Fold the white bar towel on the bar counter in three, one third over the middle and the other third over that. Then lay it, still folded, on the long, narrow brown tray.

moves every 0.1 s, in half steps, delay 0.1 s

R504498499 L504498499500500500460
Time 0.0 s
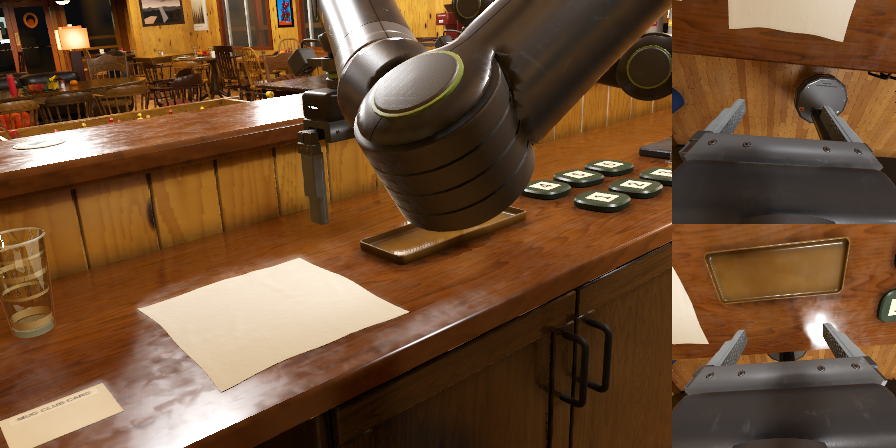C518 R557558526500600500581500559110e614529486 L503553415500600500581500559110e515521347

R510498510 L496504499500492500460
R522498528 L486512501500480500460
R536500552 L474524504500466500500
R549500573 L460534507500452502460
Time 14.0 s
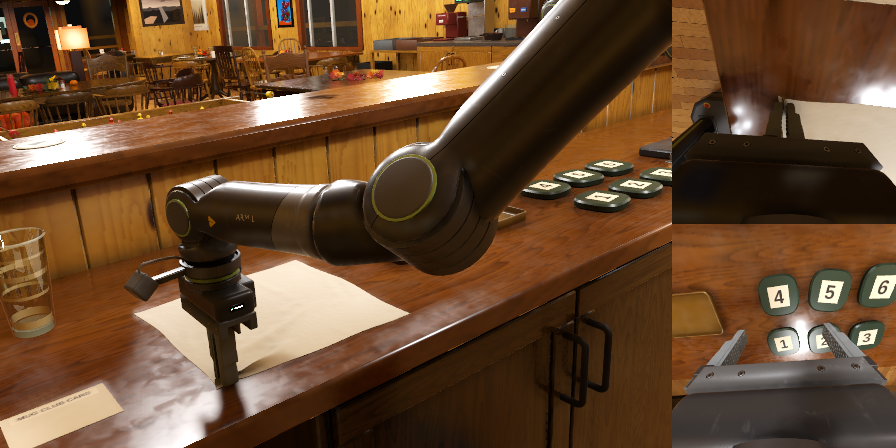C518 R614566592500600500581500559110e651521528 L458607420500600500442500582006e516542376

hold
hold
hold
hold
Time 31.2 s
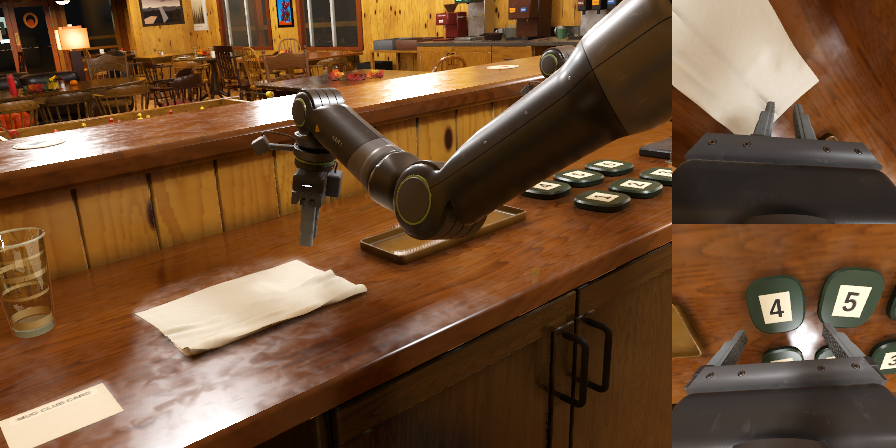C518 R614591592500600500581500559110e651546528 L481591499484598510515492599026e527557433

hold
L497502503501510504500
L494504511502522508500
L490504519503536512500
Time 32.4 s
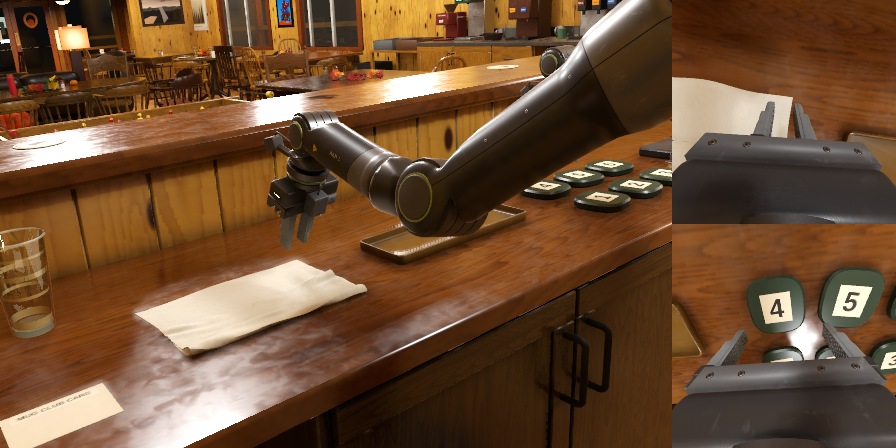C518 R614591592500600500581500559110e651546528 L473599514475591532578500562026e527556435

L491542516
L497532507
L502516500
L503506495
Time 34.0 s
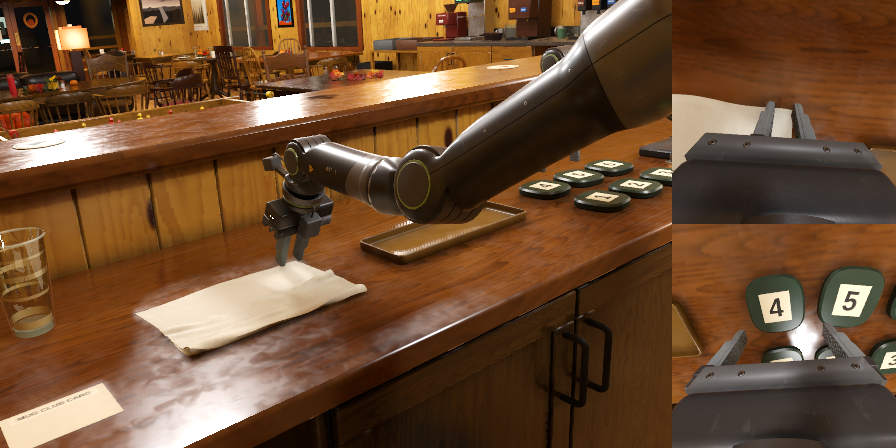C518 R614591592500600500581500559110e651546528 L470606516474590534579500561026e527554437

hold
L501506496500500498490
L501506494500500498490
L501506494500500500490
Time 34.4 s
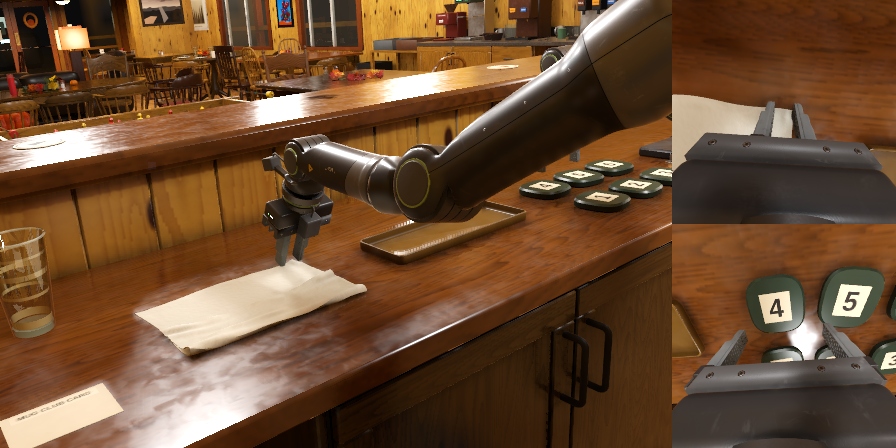C518 R614591592500600500581500559110e651546528 L470606516474591534579500561026e527553437

L498506492
L501506494500500498491
L501506494500500498492
L500506492500500498492
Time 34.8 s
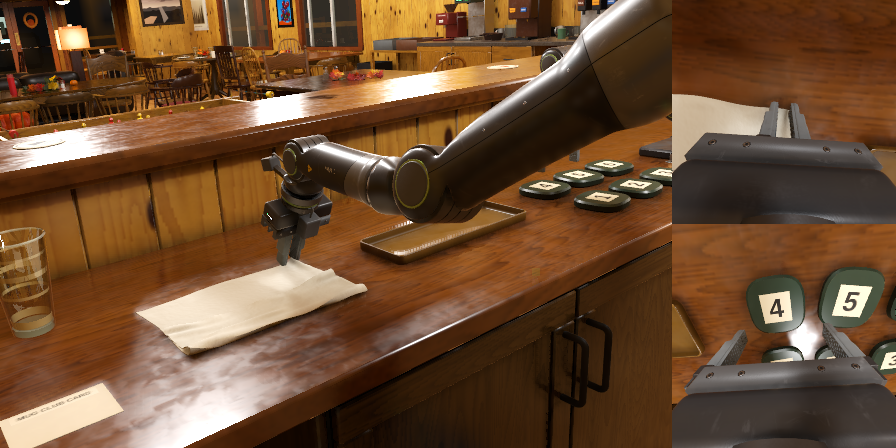C518 R614591592500600500581500559110e651546528 L470606516474591534580500561016e527554437

L500506492500500500492
L501506494500500500494
hold
hold
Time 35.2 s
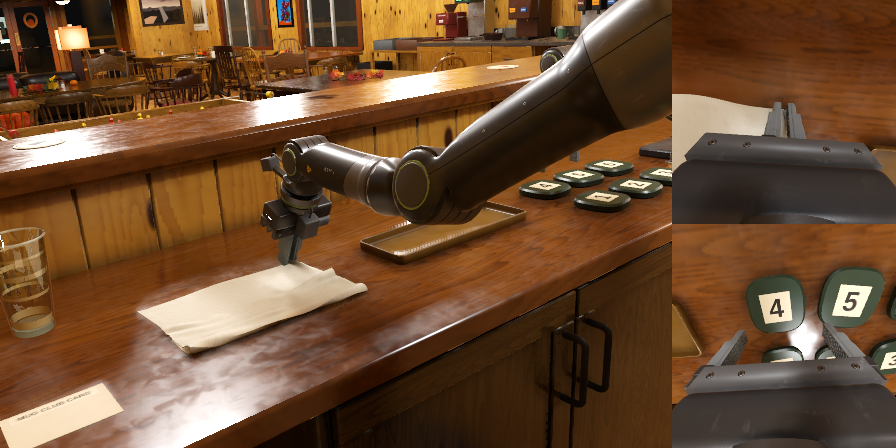C518 R614591592500600500581500559110e651546528 L470606515474590534580500560008e527554436

hold
hold
hold
L505490493502498500500
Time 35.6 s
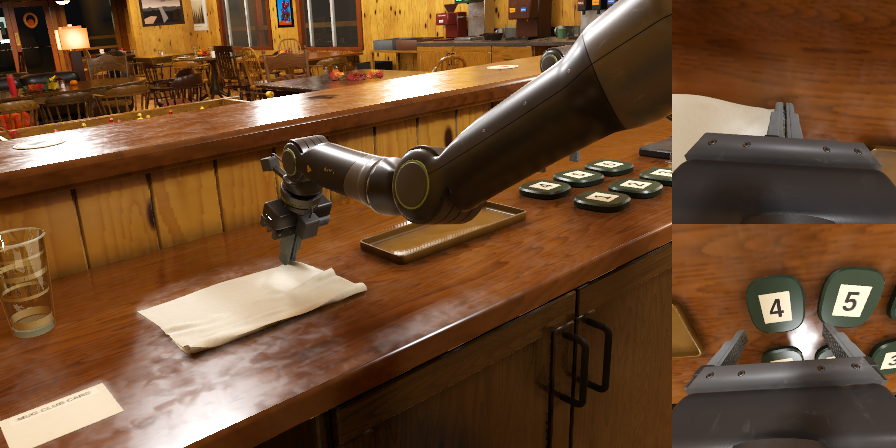C518 R614591592500600500581500559110e651546528 L470606515474590534580500560003e527554436

L508470490505498503500
L512446481510500508500
L518436468512500510500
L522440452512500510500
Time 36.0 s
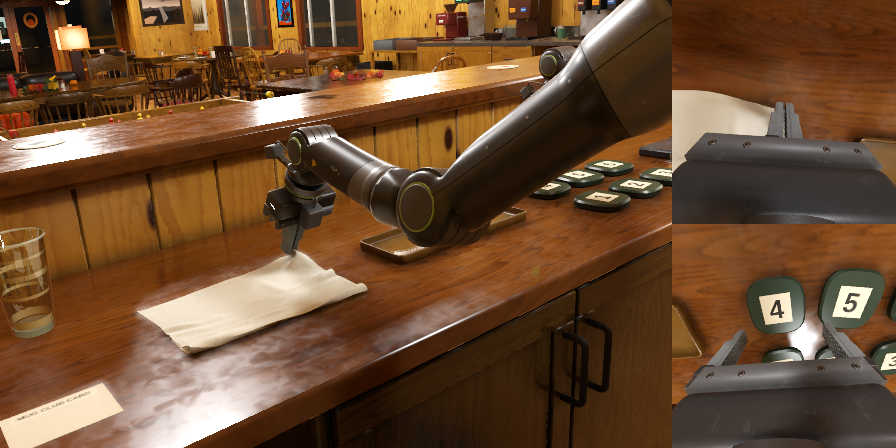C518 R614591592500600500581500559110e651546528 L472596512470587539579500561002e528562429

L527450445512500510500
L534466439512500508500
L537478437512500508500
L540490438512500510500
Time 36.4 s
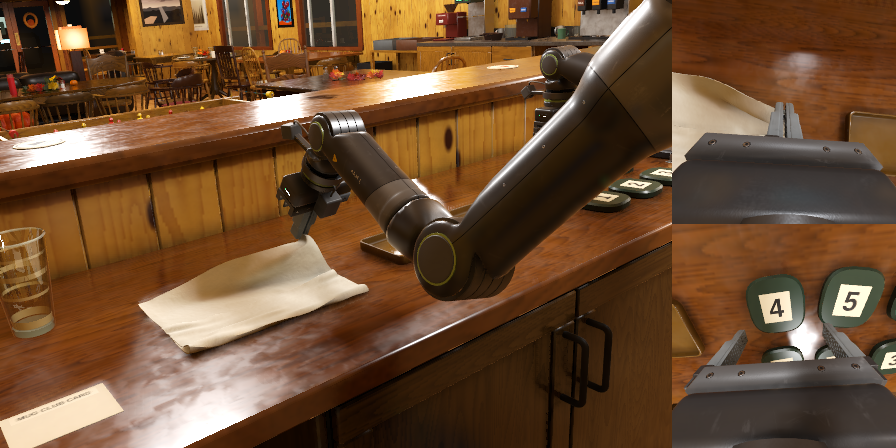C518 R614591592500600500581500559110e651546528 L479588499464580547579500561002e532574414

L544502439512500510500
L545518445512500510500
L545532451512500510500
L543544462510502510500
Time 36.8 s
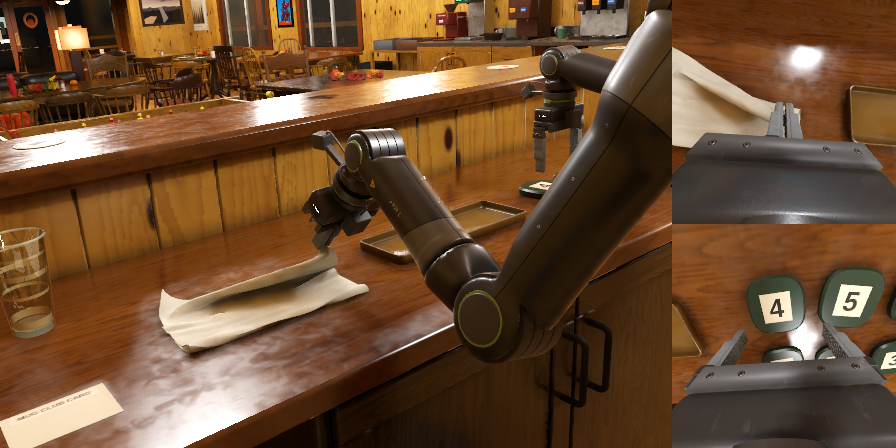C518 R614591592500600500581500559110e651546528 L488591487458573554579500561002e543585400

L537554473510502508500
L525550484507500505500
L515536493
L506518499
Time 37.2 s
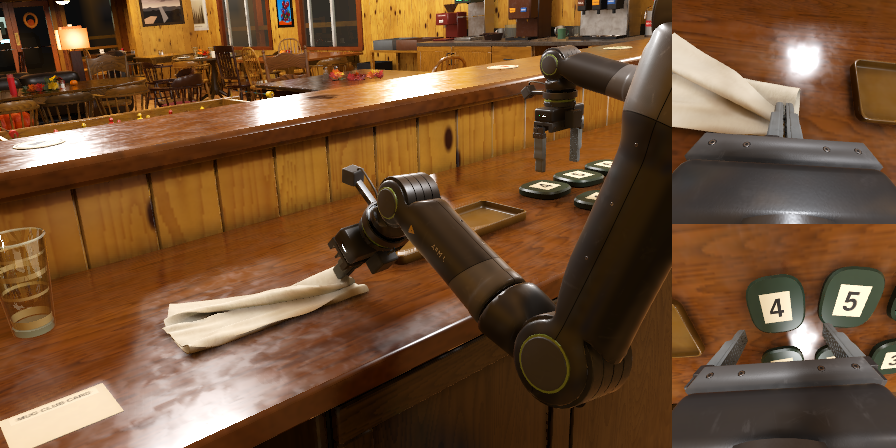C518 R614591592500600500581500559110e651545528 L494602484455568558579500561002e555590393

L502506500
hold
hold
L501498496500500500524
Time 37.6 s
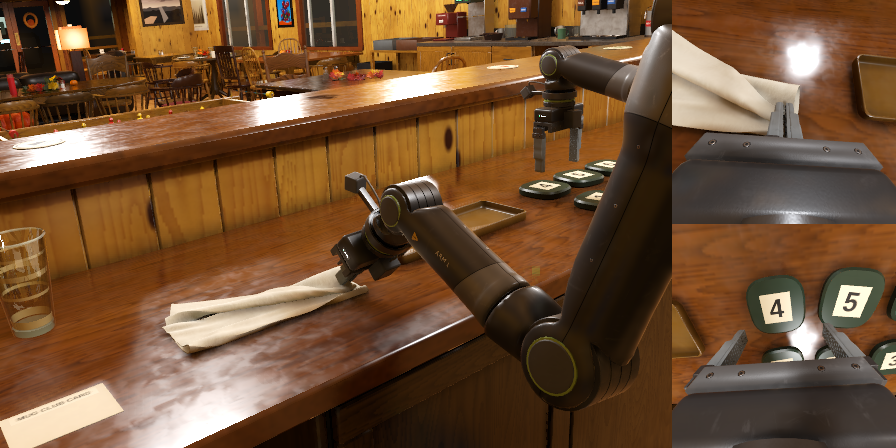C518 R614591592500600500581500559110e651545528 L494603484456568558579500561002e555590393

hold
L500498498
hold
hold
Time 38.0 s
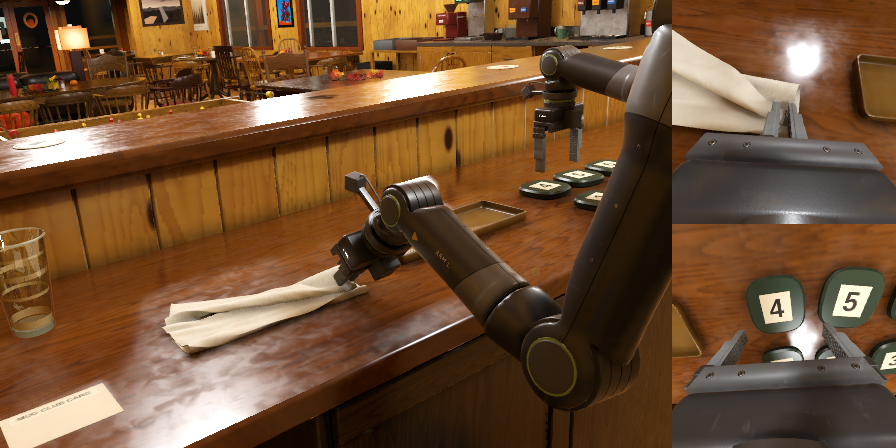C518 R614591592500600500581500559110e651545528 L494602484456568558579500561025e555590393

hold
L502498498
L505490493
L504482489
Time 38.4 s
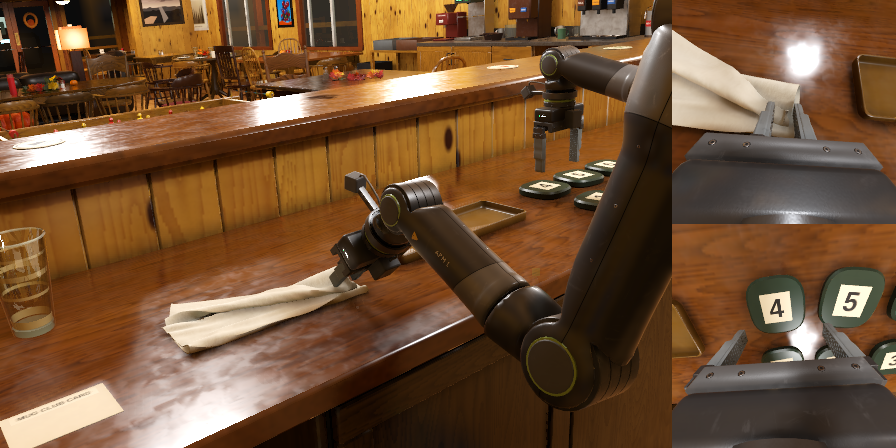C518 R614591592500600500581500559110e651545528 L495602483456568558579500561026e555590392

L485464489500502498500
L461452492498506498500
L431460493496510499500
L406478492495512497500
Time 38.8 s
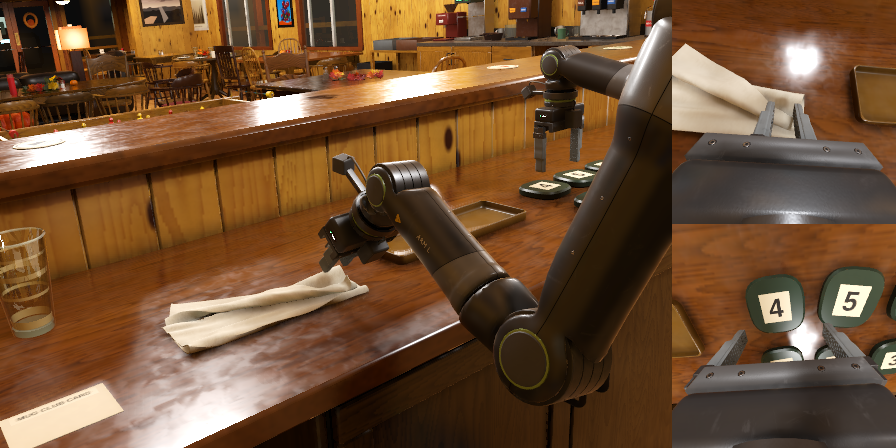C518 R614591592500600500581500559110e651545528 L487594482459570558582501557026e542585391

L396488492495514495500
L395492490493514495500
L397498490493514497500
L398502491495514497500
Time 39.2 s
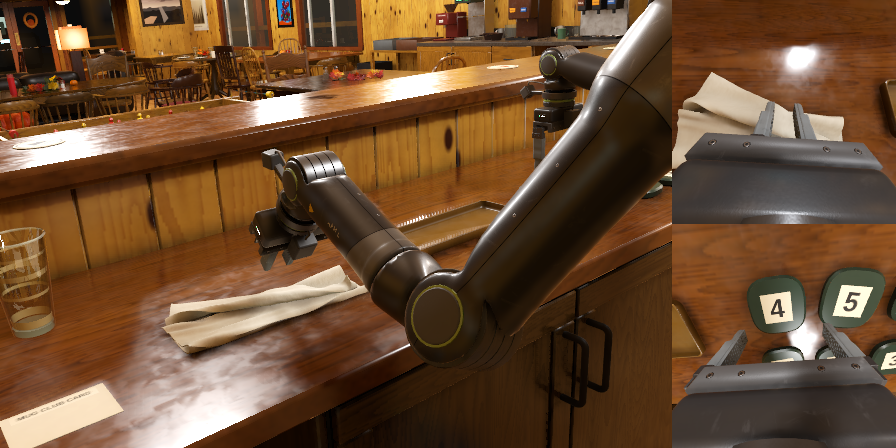C518 R614591592500600500581500559110e651546528 L463593480467574559588500548026e521572389

L398504491495514497500
L398508491493512497500
L408516493494510499500
L421524495496510499500
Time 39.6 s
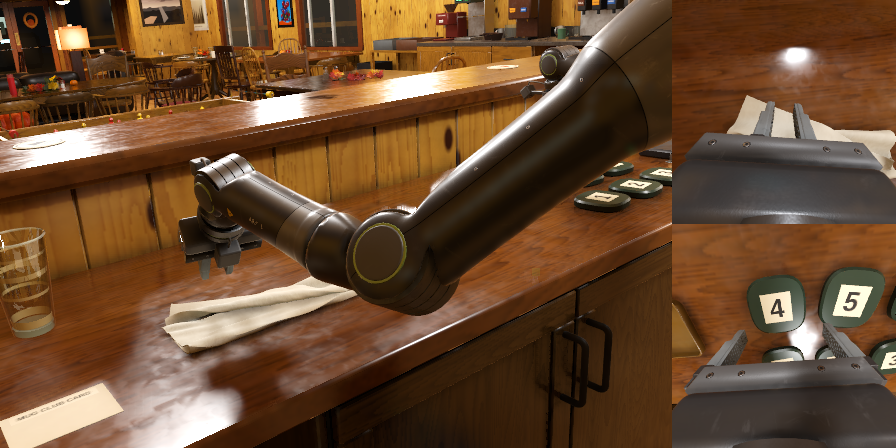C518 R614591592500600500581500559110e651546528 L440595479475577559592500540026e509558398

L443538494
L466548495
L489544496
L502526498
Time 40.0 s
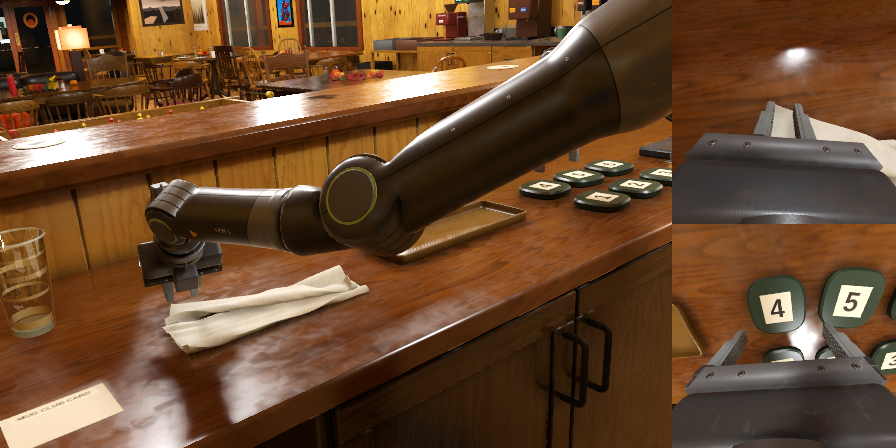C518 R614591592500600500581500559110e651546528 L431604478477578559593499537026e506549408

L508512498
hold
hold
hold
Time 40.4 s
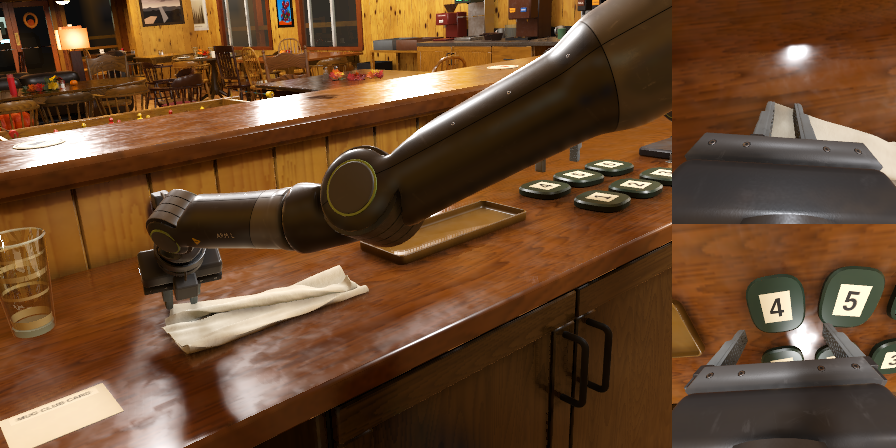C518 R614591592500600500581500559110e651546528 L431605478477577559593500537026e506548409

L510506498498500500490
L510506500498500500490
L510508500498500498490
L510508500498500498490
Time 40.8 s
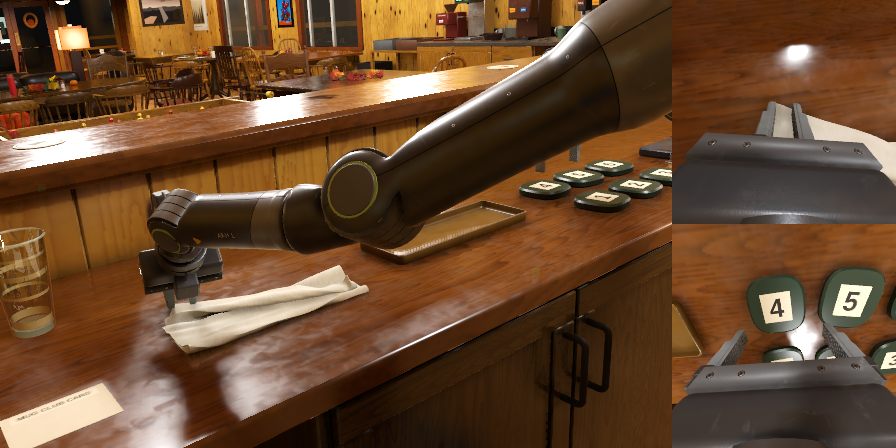C518 R614591591500600500581500559110e651546528 L431605479476578559593500537017e506548409

L510508498500500498492
L510508498500500500494
L510508498
L512508497498500498495
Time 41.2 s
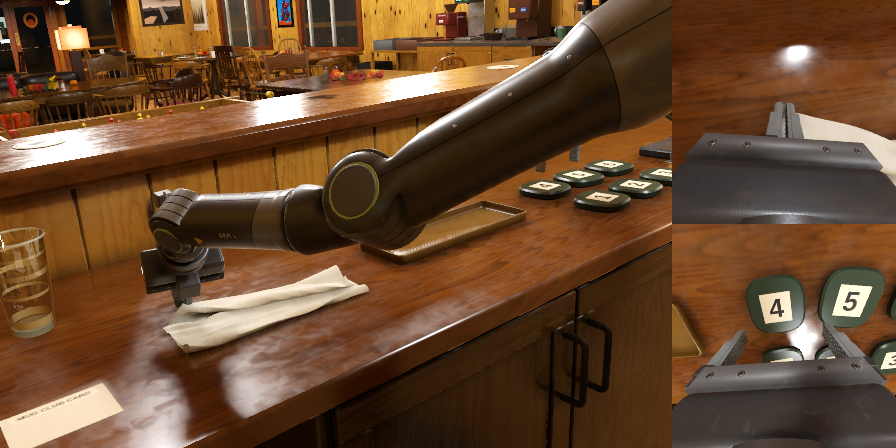C518 R614591592500600500581500559110e651546528 L431605479476577559593500537004e506549408

hold
L510504498
L507492494500496500500
L505474487502492502500
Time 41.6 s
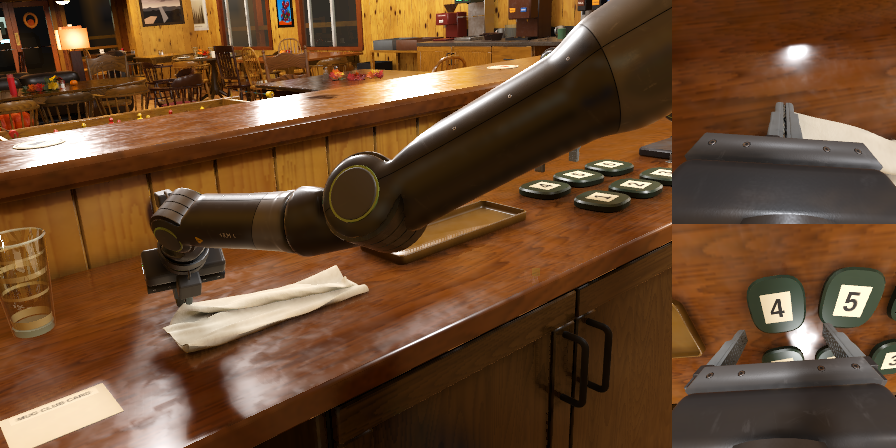C518 R614591592500600500581500559110e651546528 L432605479476578558592500539002e507551407

L509452474505486503500
L516440462505482503500
L522446450505482503500
L526460441507482503500
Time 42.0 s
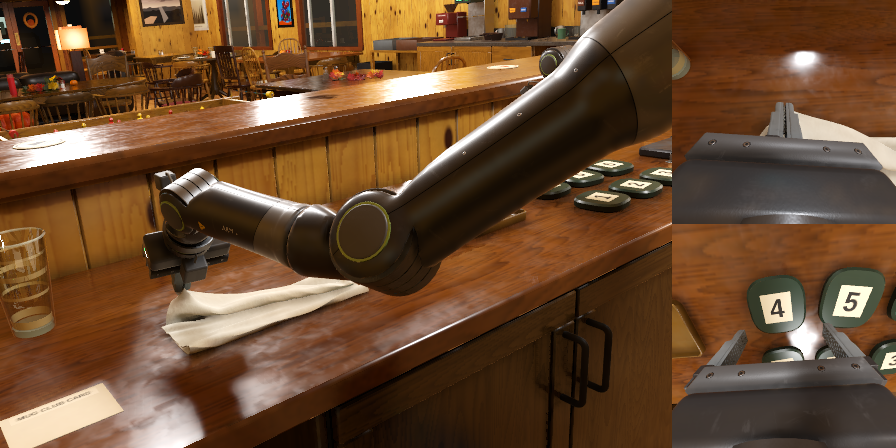C518 R614591591500600500581500559110e651546528 L434594471467575557587501550002e508558392

L527476437507482503500
L528488432505482503500
L528502432505482505500
L527516437507482505500
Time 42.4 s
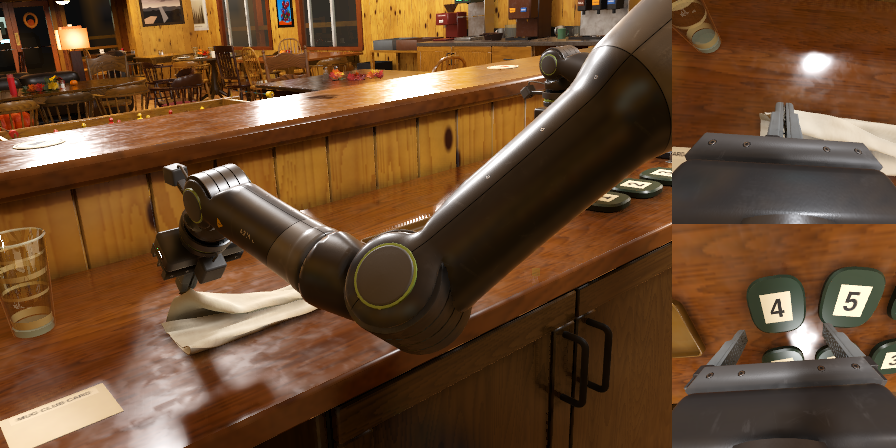C518 R614591591500600500581500559110e651546528 L439591457456572554579501562002e512562372

L525534443507482503500
L520546453505484503500
L514542470503490503500
L507532486500494502500
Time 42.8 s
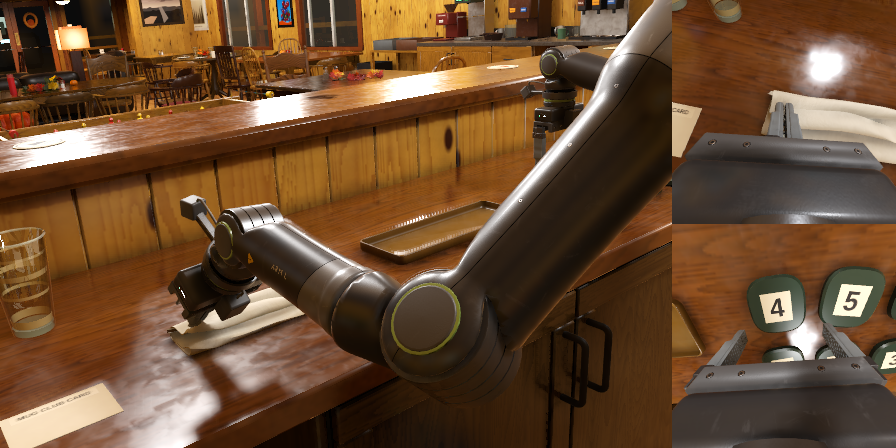C518 R614591591500600500581500559110e651545528 L443600447449568552571500570002e519567362

L503518495500498500500
hold
hold
hold
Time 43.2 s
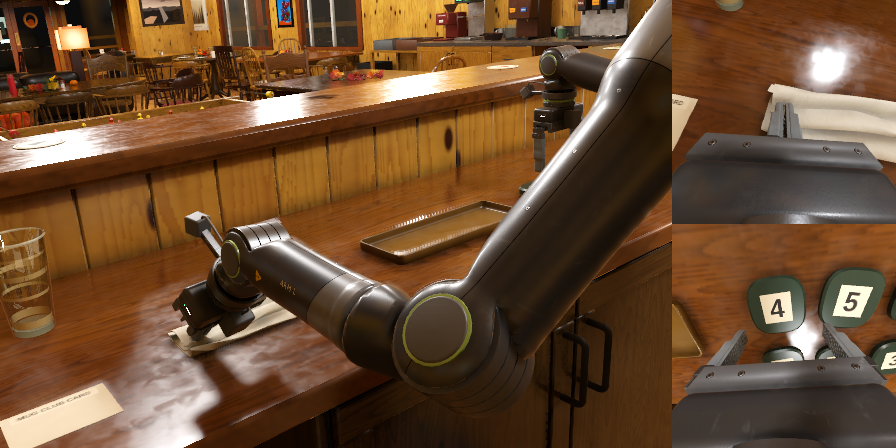C518 R614591592500600500581500559110e651545528 L443603446449569551571500571002e520568362

hold
hold
L504498501
hold
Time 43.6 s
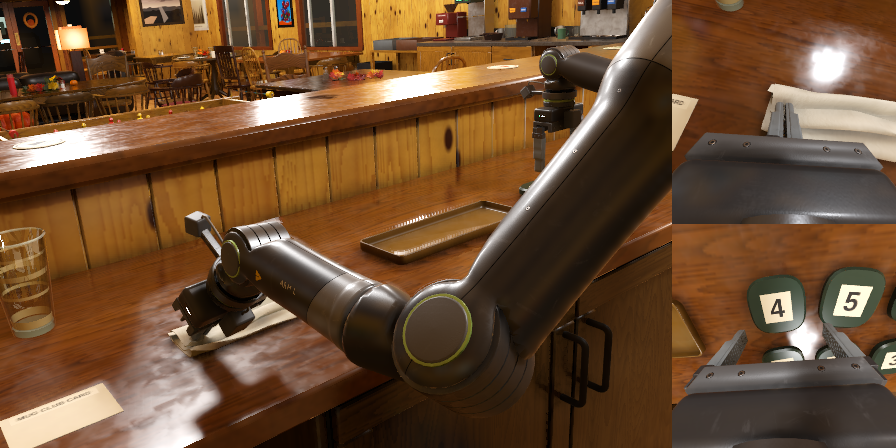C518 R614591591500600500581500559110e651545528 L443603446449569551571500571002e520568362

hold
hold
hold
L502496500500500500540
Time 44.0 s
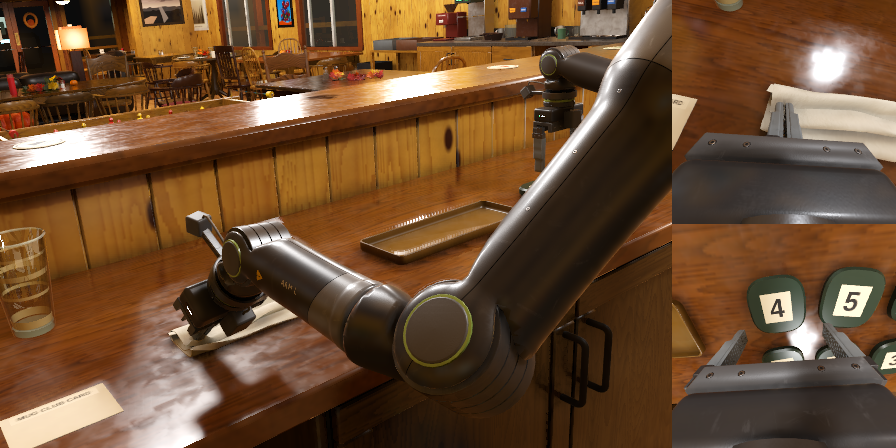C518 R614591591500600500581500559110e651545528 L444603446449569551571500571002e520568362

L502496500500500500540
L502498500500500500540
L502498500500500500540
L504498499500500500540
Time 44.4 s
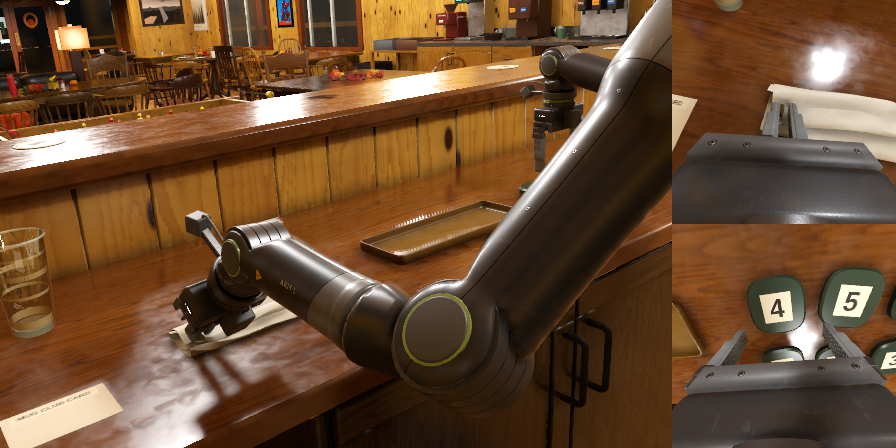C518 R614591591500600500581500559110e651545528 L443603446449569551571500571026e520568362

L503498497500500500540
L502498498500500502540
L502496500500500502540
L502498500500500500540
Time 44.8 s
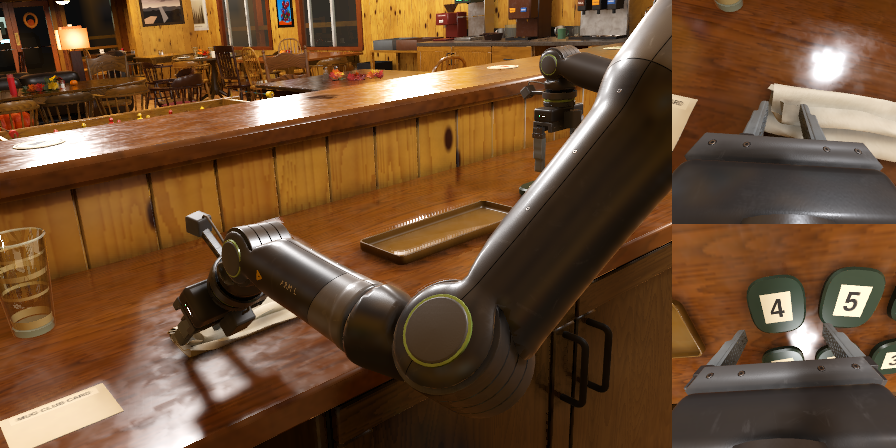C518 R614591591500600500581500559110e651545528 L444603446448568552571500571059e520568362

L502498500500500500540
L502498500500500500537
L504496499
hold
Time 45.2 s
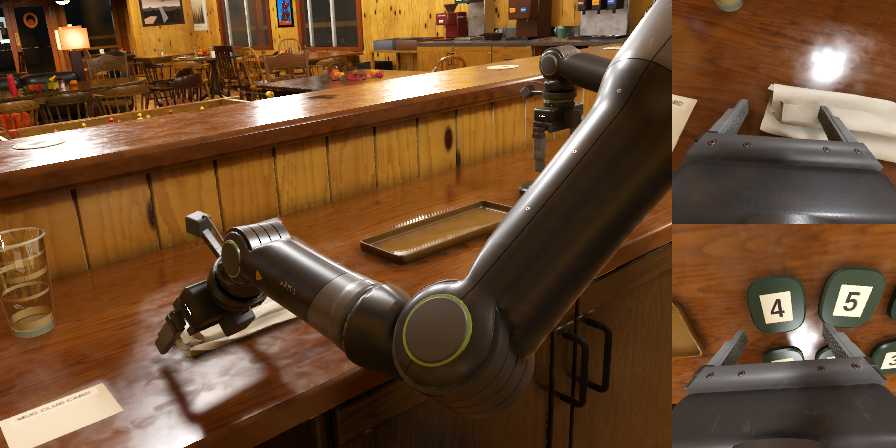C518 R614591592500600500581500559110e651545528 L444603446449569552571500570110e520568362

hold
L503494497
L507488492
L511474495498500498500
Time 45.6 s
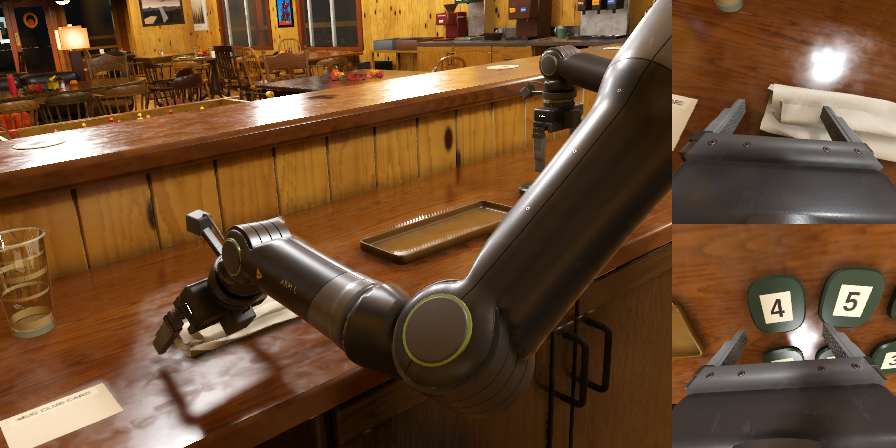C518 R614591592500600500581500559110e651545528 L444602446449569552571500571110e520567361

L515456503495502495500
L520458518487504488500
L526474533480506482500
L530488543477506478500
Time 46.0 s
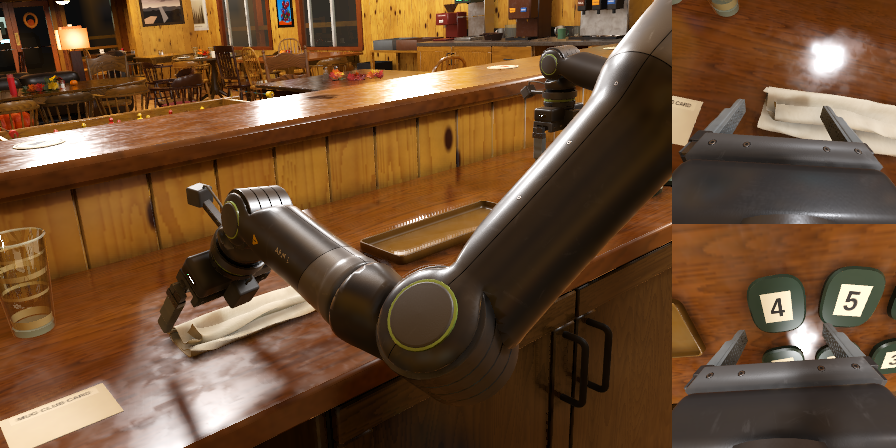C518 R614591591500600500581500559110e651545528 L448594449456577546573501568110e516564366

L530490545475508479500
L533494546473508479500
L535500550475508479500
L539506557475508477500
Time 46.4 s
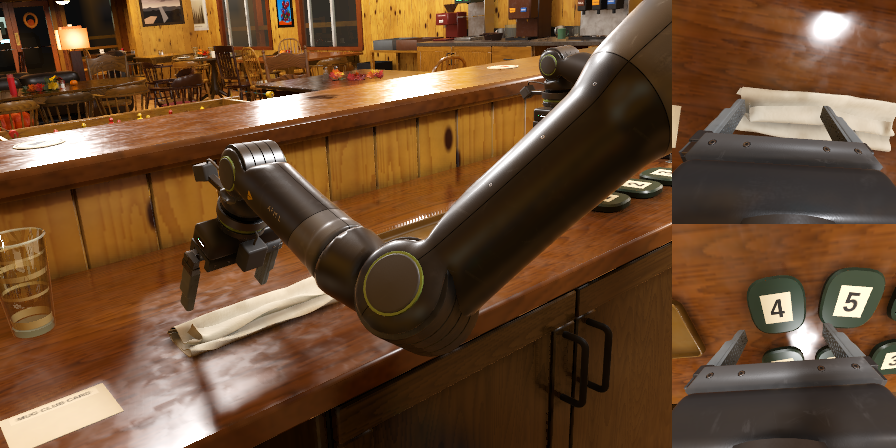C518 R614591592500600500581500559110e651546528 L455594460472590532577501564110e513564386

L540512563475508477500
L537524557478506482500
L529540539483504489500
L520542516492502493500
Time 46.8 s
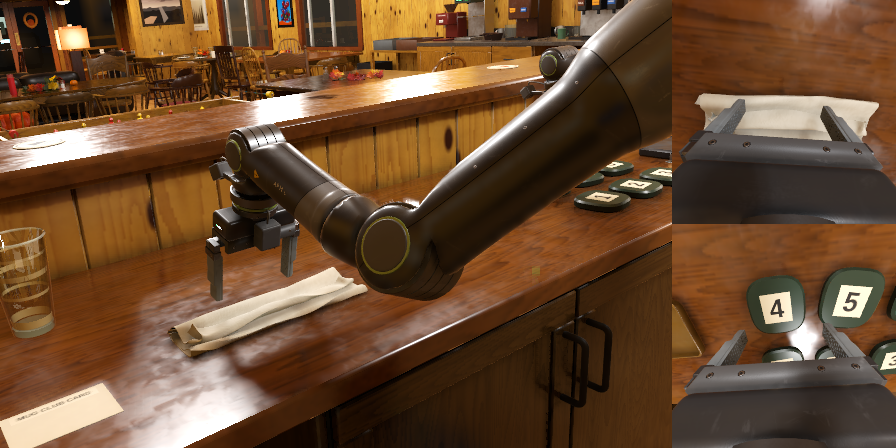C518 R614591592500600500581500559110e651546528 L462600472486598517580501560110e515562407

L509530502
L506516490500500500500
L511504483
L519500473
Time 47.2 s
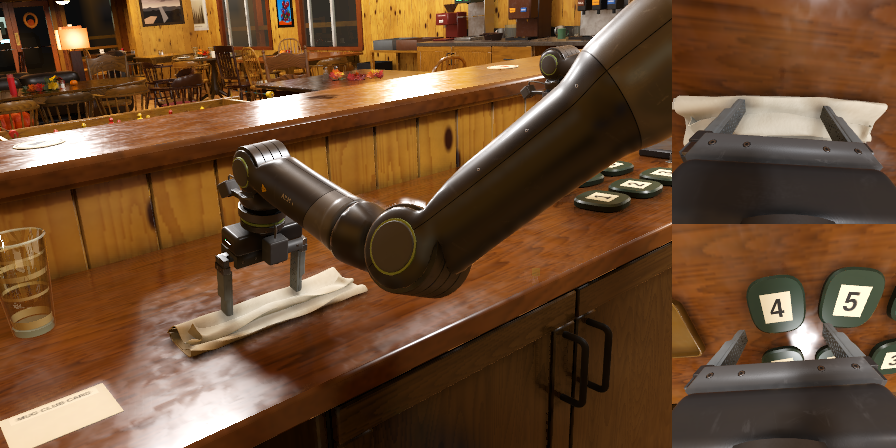C518 R614591591500600500581500559110e651546528 L464604471488598517580500559110e517564406

L528500461
L535498454
L536498451
L535500452
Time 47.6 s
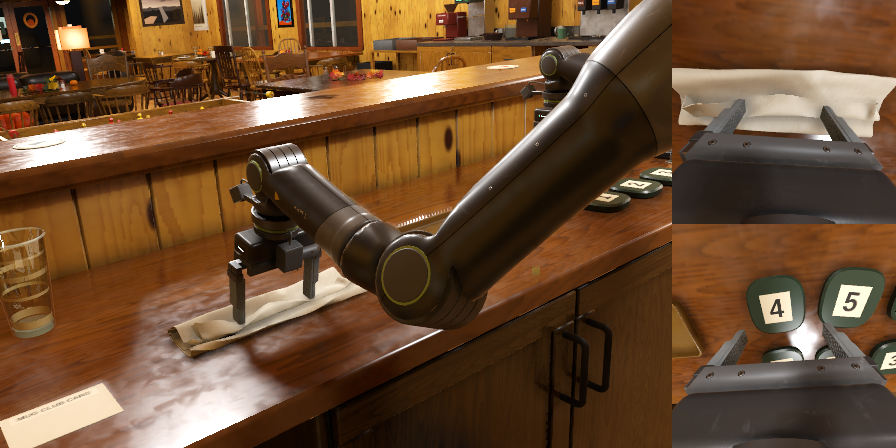C518 R614591592500600500581500559110e651546528 L471604462487598517580500560110e520570395

L535500454
L532492460
L524476470
L515464482
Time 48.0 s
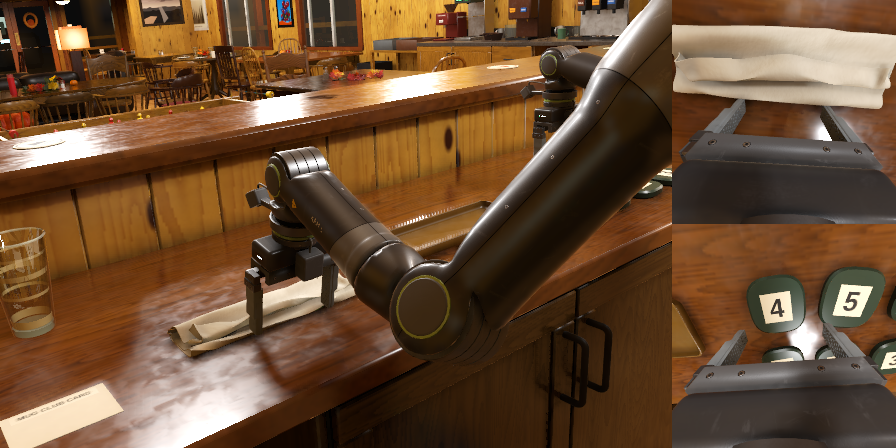C518 R614591591500600500581500559110e651546528 L477602454487598517580500560110e521572385

L508458490
L503466495
L502482500
hold
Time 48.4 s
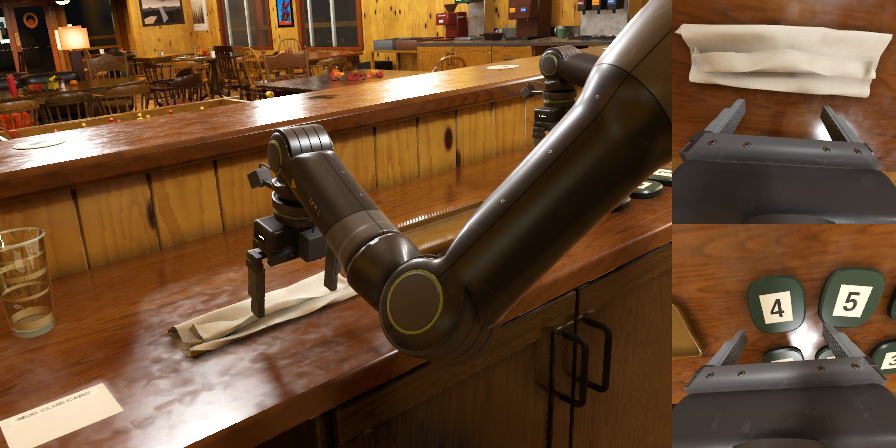C518 R614591592500600500581500559110e651545528 L478596453488598517580500559110e518570384

hold
hold
L484494501500494498460
L462488506498486498460
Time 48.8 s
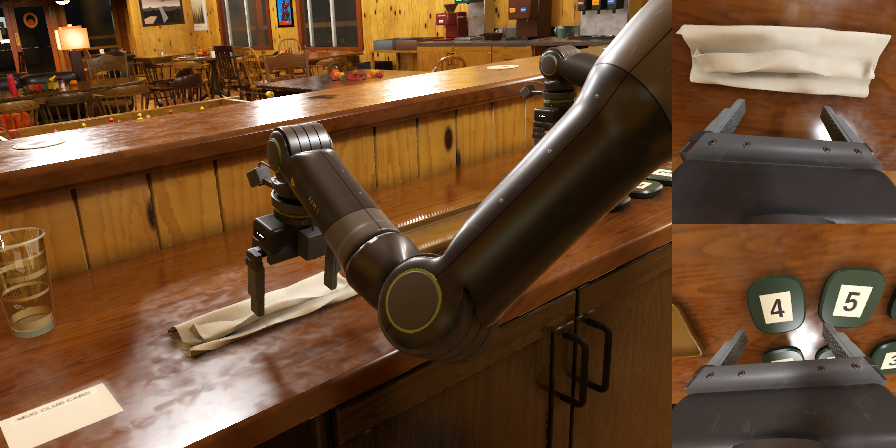C518 R614591591500600500581500559110e651546528 L476596453488598516579500561110e518569385

L439482513498476498460
L424480517497470497500
L416488508497468497460
L416500498495468497460
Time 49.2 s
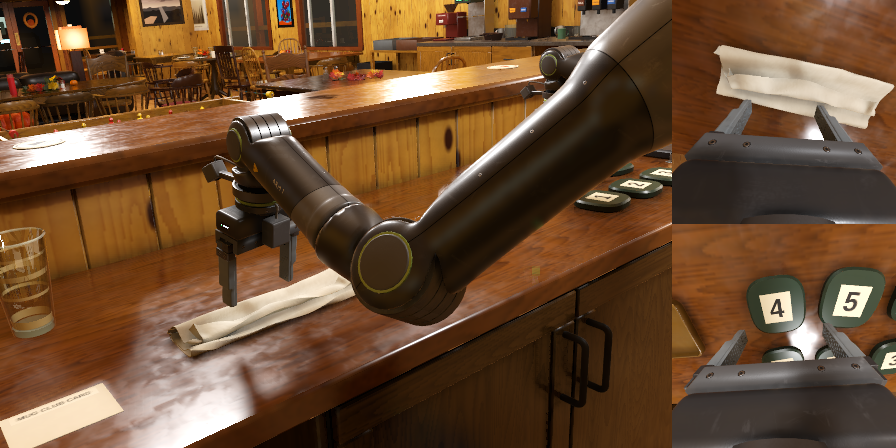C518 R614591592500600500581500559110e651546528 L460593456488599511565499576077e511560395

L418510491496468499460
L427518491498470498460
L454530494500480500460
L482538500500492502460
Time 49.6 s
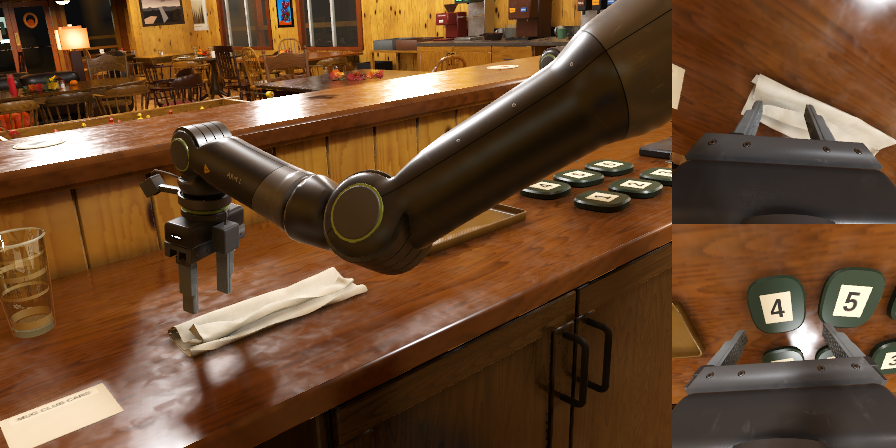C518 R614591592500600500581500559110e651546528 L445597455489599506548500588046e506552403

L498536502500500502460
L502526500
L507512492500500502500
L513502485501500504500
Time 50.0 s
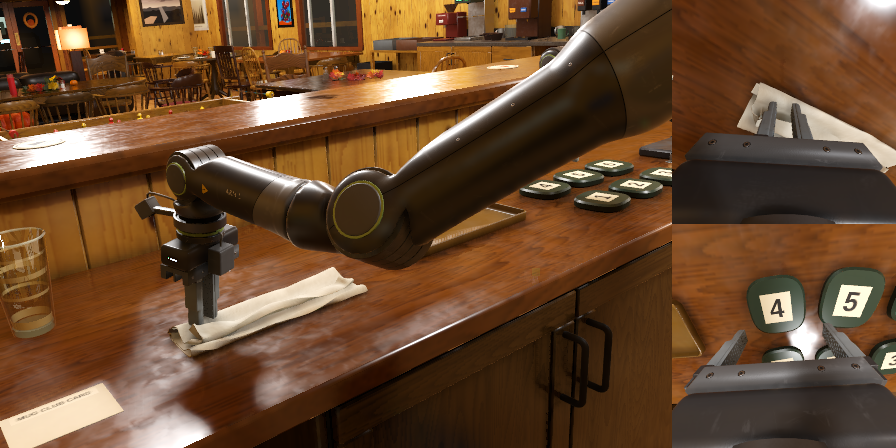C518 R614591592500600500581500559110e651546528 L444603455488599507548500588006e508553404

L520496477503500505500
L523496473506500507500
L525496472506500511500
L525500474507500515500
